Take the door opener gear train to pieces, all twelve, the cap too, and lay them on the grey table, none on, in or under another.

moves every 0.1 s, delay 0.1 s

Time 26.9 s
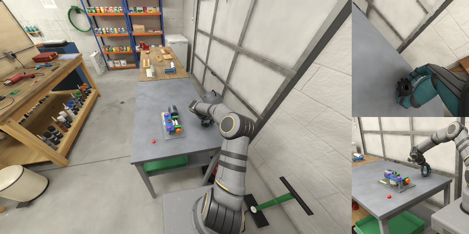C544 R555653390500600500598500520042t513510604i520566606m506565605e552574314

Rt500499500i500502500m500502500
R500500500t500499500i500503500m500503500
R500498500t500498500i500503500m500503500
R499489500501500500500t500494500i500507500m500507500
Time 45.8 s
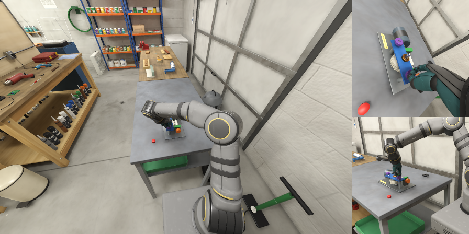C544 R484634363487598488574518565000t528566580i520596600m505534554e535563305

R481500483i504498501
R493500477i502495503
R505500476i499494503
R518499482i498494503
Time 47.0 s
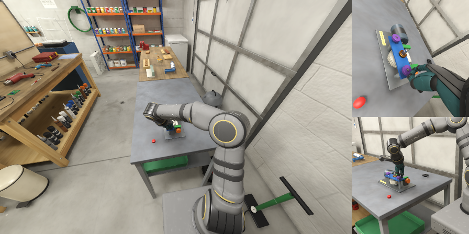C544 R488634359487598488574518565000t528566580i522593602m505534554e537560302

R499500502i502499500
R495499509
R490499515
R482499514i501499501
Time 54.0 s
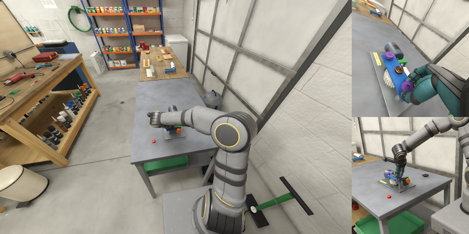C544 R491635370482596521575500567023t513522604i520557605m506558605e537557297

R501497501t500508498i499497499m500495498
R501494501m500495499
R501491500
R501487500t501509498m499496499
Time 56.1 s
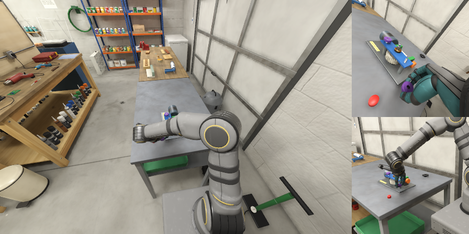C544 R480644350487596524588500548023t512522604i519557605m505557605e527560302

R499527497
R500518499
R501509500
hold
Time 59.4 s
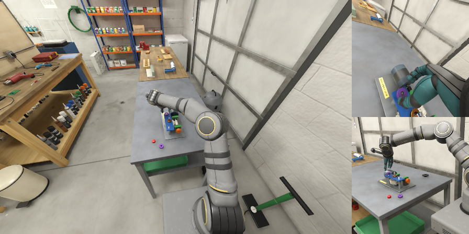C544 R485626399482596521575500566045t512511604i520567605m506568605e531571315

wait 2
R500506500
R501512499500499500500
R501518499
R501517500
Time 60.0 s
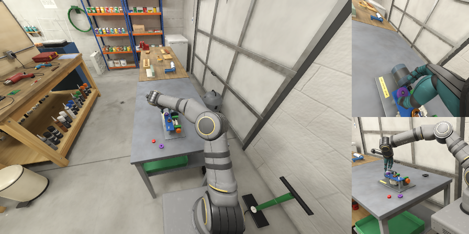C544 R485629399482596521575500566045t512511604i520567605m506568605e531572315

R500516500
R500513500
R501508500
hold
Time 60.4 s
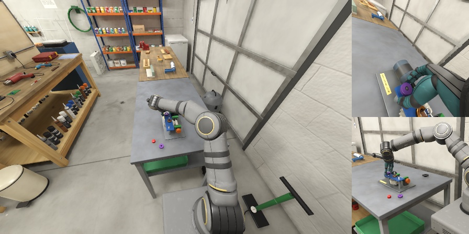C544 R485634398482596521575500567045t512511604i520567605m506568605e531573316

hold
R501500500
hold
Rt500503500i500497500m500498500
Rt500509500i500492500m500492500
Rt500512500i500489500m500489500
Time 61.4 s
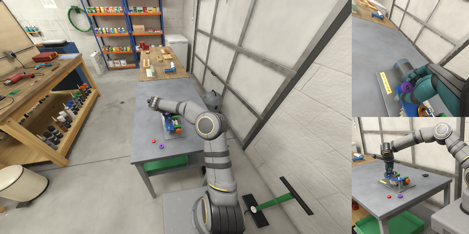C544 R485635399482596521575500566026t513520605i520558605m506559605e531573316

Rt501511497i499495499m500495499
Rt500511498i499494499m500494499
R501498500t500511497i499493498m500494498
R501497500t500512497i499493499m500494498
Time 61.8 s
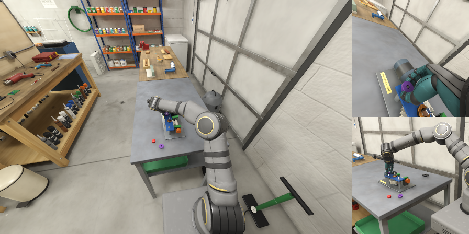C544 R485635398482596521575500566022t513522604i520557605m505558605e531573316

R501493500t500513497m500494498
R501490500
R501484500i499493498m500493498
R501481500
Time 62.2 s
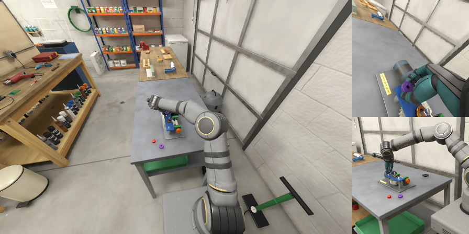C544 R485632398482596521575500566022t513522604i520557605m505558605e531573316

R501484500
R500491500
hold
hold
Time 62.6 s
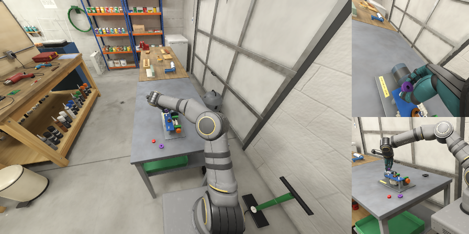C544 R485628399482596521575500566022t512522604i519556605m506557605e531571315

hold
R496498491
R489496480
R480495464
R474497453
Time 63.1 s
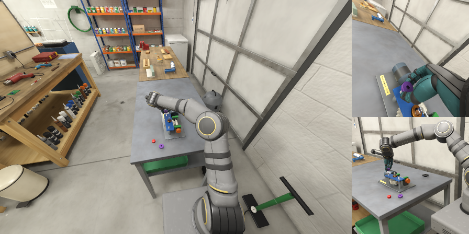C544 R484627396482596521575500567022t512522604i519556605m506557605e531570313

R470503446
R469509444
R470517445
R470523446e487498496
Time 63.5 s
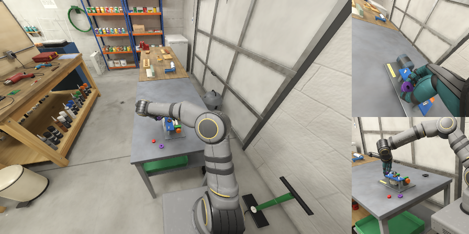C544 R472629376482596521575500566022t512522604i519556605m506557605e528564307

R471528447
R471530448
R471529448
R472529450
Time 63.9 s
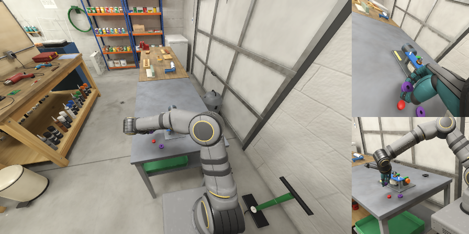C544 R463637359482596521575500566022t512522604i519556605m506557605e523565306

R478531460
R486532472
R493527486
R498520494
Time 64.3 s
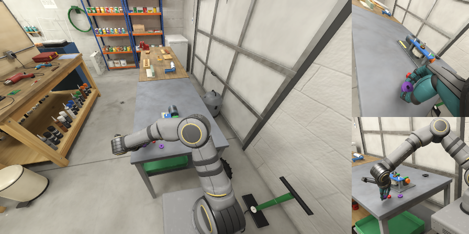C544 R455648344482596521575499566022t512522604i519556605m506557605e515569308

R500511499
hold
hold
hold
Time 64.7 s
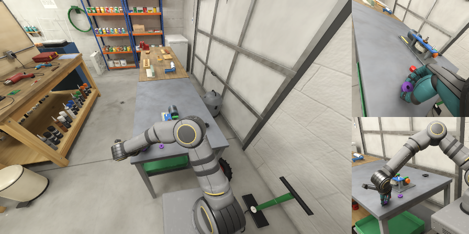C544 R454654343482596521575500566022t512522604i519556605m506557605e513571309

R501500501t500511497i500496499m500495498
Rt500504500i500498500m500498500
R501501501t500499500i500501500m500501500
Rt500499500m500501500
Rt500499500i500502500m500502500
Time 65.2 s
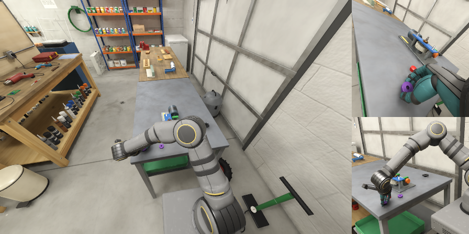C544 R454654343482596521575500566024t512521605i520557605m506558605e513571309

R501498500t500498500i500503500m500503500
R502488501500501501500t500494499i500506500m500507500
R503476502501502501500t500489499i500511500m500514500
R508460508503505504500t501485499i500516500m500516500
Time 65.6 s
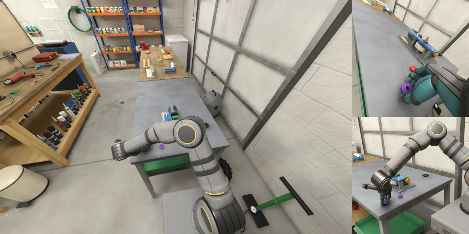C544 R454653343482596521575500566030t512518605i520560605m506561605e513571308

R514449515504508506500t501487500i500513500
R520443522503510507500i500508500
R524443527502512506500
R529449533499513504500
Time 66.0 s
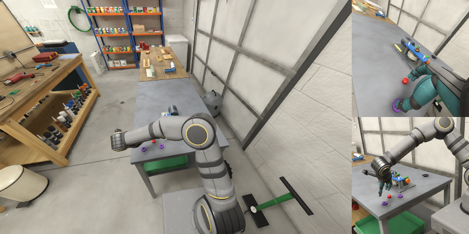C544 R458637347478594526580502560060t513503604i520576605m506576605e520563303

R533456538496514502500
R538469545493515500500
R541480549490515498500
R542490553488514495500
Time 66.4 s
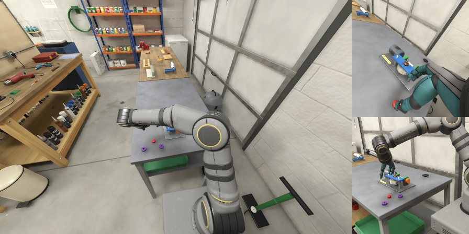C544 R468621360479594526589507546063t513501604i520577605m506577605e526560301

R543497553486513492500
R540505550485512490500
R535512543485511490500
R523519529488509491500
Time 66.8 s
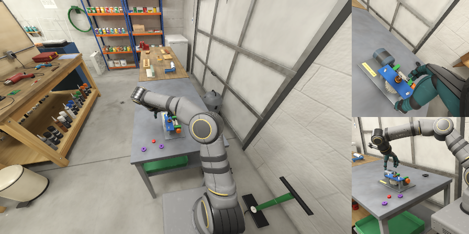C544 R483619378490599513595506529063t513501604i520577605m506577605e524569311

R512521515491506493500
R504516505
hold
hold
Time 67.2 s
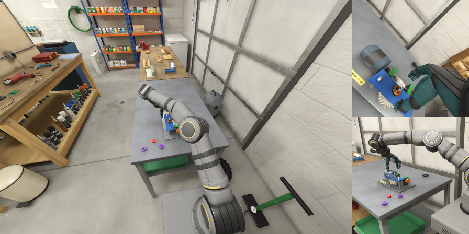C544 R490626385499600500598501520063t513501604i520577605m506577605e518581318

hold
hold
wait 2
R500509500500501500500
R500519500
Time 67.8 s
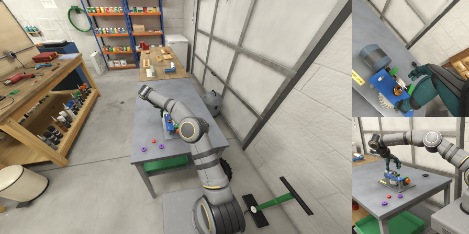C544 R490626385500600500598500520063t513501604i520577605m506577605e518581319

R500527500
R501527500
R501523500
R501519500
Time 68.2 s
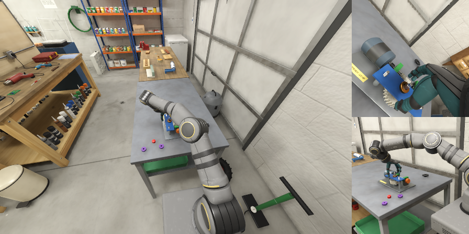C544 R489636385500600500598500520063t513501604i520577605m506577605e518583320

R501512500
hold
hold
hold
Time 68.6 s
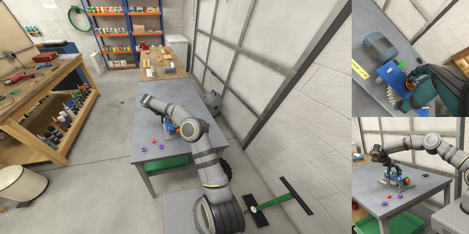C544 R490639385500600500598500520063t513501604i520577605m506577605e519584321

Rt500505500i500497500m500497500
Rt500507500i500495500m500495500
Ri500495500m500495500
Rt500506500i500495500m500495500
Rt500505500i500495500m500495500
Rt499505500i500495500m500495500
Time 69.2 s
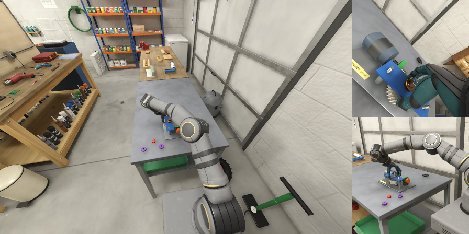C544 R490639385500600500598500520050t513508604i520571605m506571605e519584321

Rt499504500i500495500m500495500
Rt500504500i500498500m500498500
Rt501515498i499494499m499494499
Rt502526495i499489499m499490498
Rt502528494i499487498m499488497
R501498500t502528493i499485498m500486497
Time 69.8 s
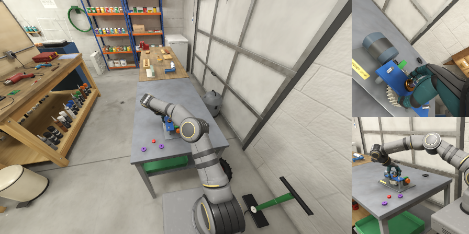C544 R490639385500600500598500520043t513512604i520568605m505568605e519584321

R501497500
R501493500
R501487500
R501475500
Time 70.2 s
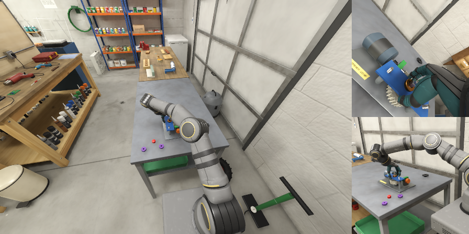C544 R490638385500600500598500520042t513513605i520567605m506568605e519584320

R501465500
R500461500
R500464500
R501477500
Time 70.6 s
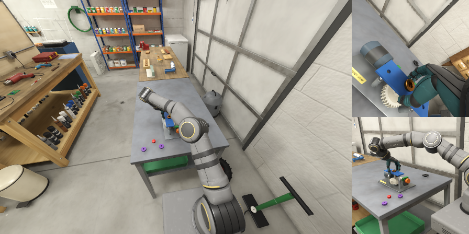C544 R489628385500600500598500520042t513513605i520567605m506568605e517582319

R501489499
hold
hold
R501499500
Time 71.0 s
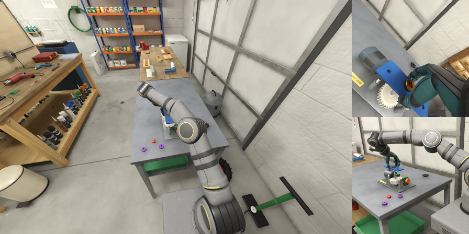C544 R489623385500600500598500520042t513513605i520567605m506568605e516581318

R503499501
R511499501
R522500503
R537504504
R548511505
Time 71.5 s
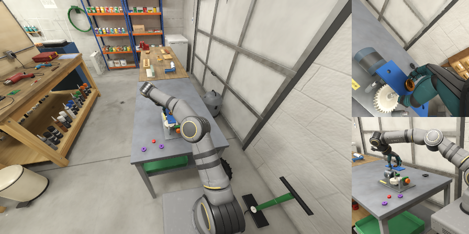C544 R494623385500600500598500520042t513513605i520567605m506568605e519580318

R553520505
R553528505
R551534505
R550537505e531500500
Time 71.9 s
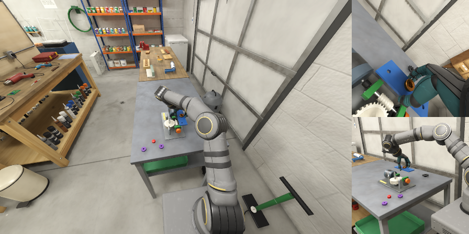C544 R511631387500600500598500520042t513513605i520567605m506568605e531574317

R549538505
R546538505
R535536504
R523532502
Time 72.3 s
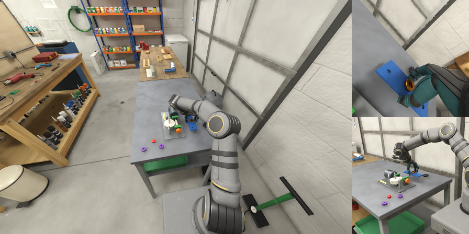C544 R530646389500600500598500520042t513513605i520567605m506568605e543575317

R510526501
R504518500
R501510500
hold
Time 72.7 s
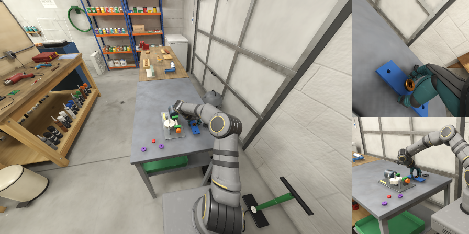C544 R532653389500600500598500520042t513513605i520567605m506568605e544577319

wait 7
R500500499t501514497i499492499m500493498
Rt501500500i500499500m500499500
R500500500t500499500i500501500m500501500
Rt500499500i500502500m500502500
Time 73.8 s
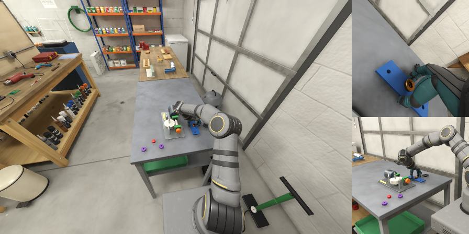C544 R532654389500600500598500520045t513511604i520568605m506568605e544578319

Rt500499500i500503500m500503500
R500499500t500498500i500503500m500503500
R501494500t500492500i500508500m500508500
R502488500t500491500i500508500
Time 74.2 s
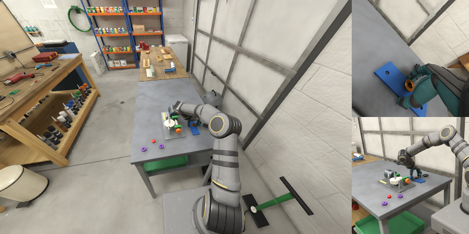C544 R532654390500600500598500520049t513509605i520571605m506571605e544578319

R504484500t500494500i500504500
R505486501m500501500
R504491501
hold
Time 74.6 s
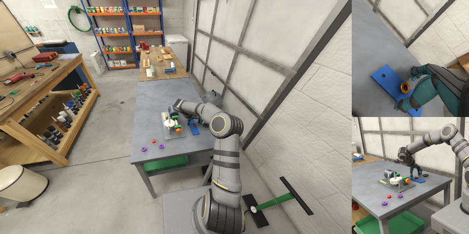C544 R533650390500600500598500520063t513502605i520577606m506577605e545576318

R501498500
hold
hold
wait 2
R501504500t500505500i500495500m500494500
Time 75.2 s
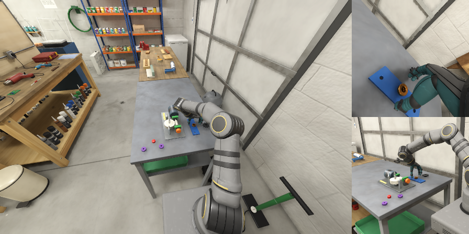C544 R533648390500600500598500520063t513501605i520577606m506577605e545575317

R501508500500500499500t500511500i500490500m500490500
R501512500t500504500i500499500m500498500
R500511500t500513499i500495500m499495499
Rt500502500m500496500
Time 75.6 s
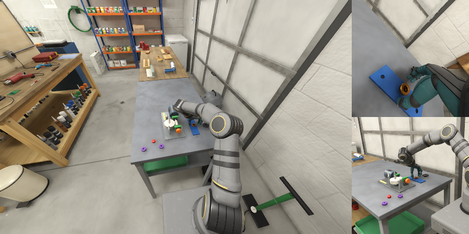C544 R534651390501600500598499520050t513508605i520571606m506571605e545576318

R500503500t500503500i500496500m500496500
Rt500504500m500498500
Rt501515498i500494499m500494499
Rt500499500i500499500m500499500
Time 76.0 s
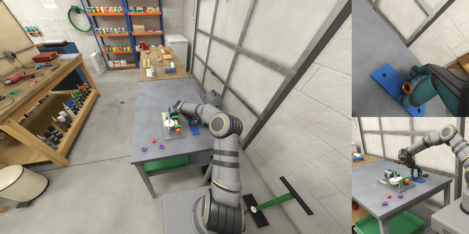C544 R534653390501600500598499520040t513514604i520567606m505566605e545577319

Rt499499500i500498500m500498500
Ri500494500m500495500
Rt500499500i500489500m500490500
Rt500504500i500498500m500499500
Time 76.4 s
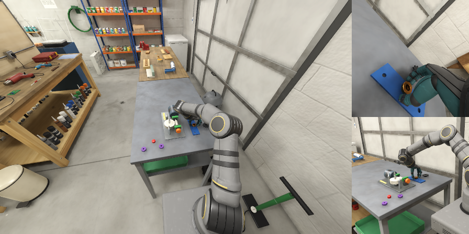C544 R534653390501600500598499520033t513516604i520562605m505561605e545577319

Rt501511498i500498499m500498499
Rt501517497i499496499m500497499
Ri499495499m500495499
Ri499495499m500495499
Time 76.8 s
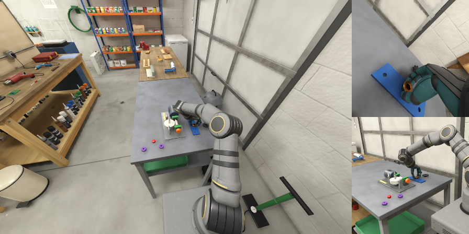C544 R534653390501600500598499520022t513524604i520558605m506559605e545577319

Ri499493498m500493498
Rt500511497
hold
R500499500i500494499
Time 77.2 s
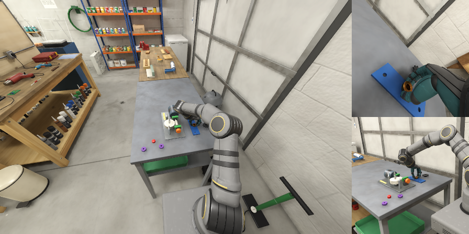C544 R534653390501600500598499520021t513524604i519557605m506558605e545577319

R500498500
R500494500
R500490500
R501485500
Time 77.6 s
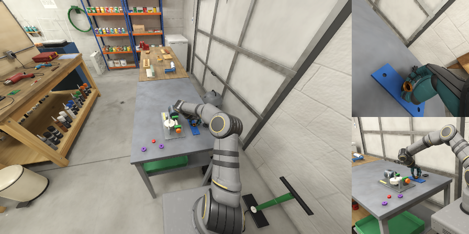C544 R533651390501600500598499520021t513524604i520557605m506558605e544576318

R501482500
R501485500
hold
hold
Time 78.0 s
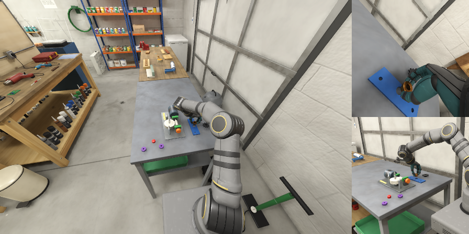C544 R534646390501600500598499520021t513524604i520557605m506558605e544575317

hold
R499499489t502512497
R498499477
R497498461
R496498449
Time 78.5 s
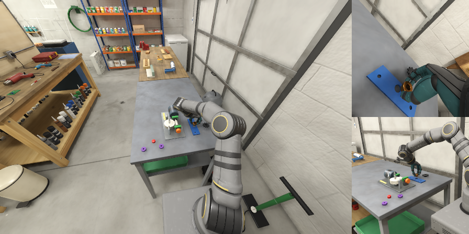C544 R533646386501600500598499520021t513523604i520557605m506558605e545572315

R496497441
R496499440499500500500
R497506451
R497515466
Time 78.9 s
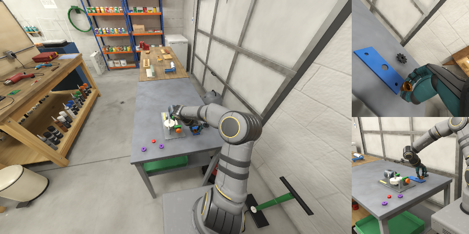C544 R532646368501600501598499520021t513524604i520557605m506558605e546561303

R498518482
R499517493
R500510498
R501505500
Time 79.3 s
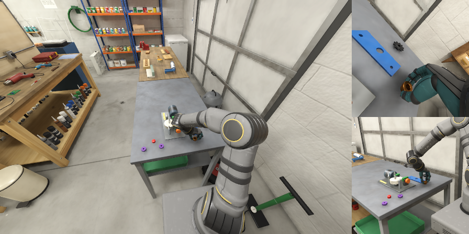C544 R531651359501600500598499520021t513524604i520557605m506558605e545559300

hold
hold
hold
R500500500t501506499i499497499m500497499
R500501500t500501500i500499500m500499500
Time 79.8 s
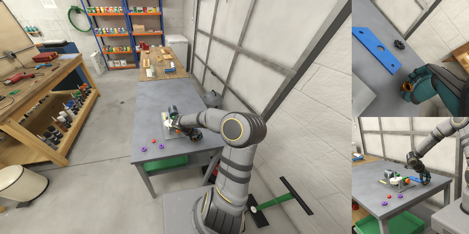C544 R531652359501600500598500520021t513524604i520557605m506558605e545560301

Rt500499500i500501500m500501500
Rt500499500i500502500m500502500
Rt500498500i500503500m500503500
R501498501t500498500i500503500m500503500
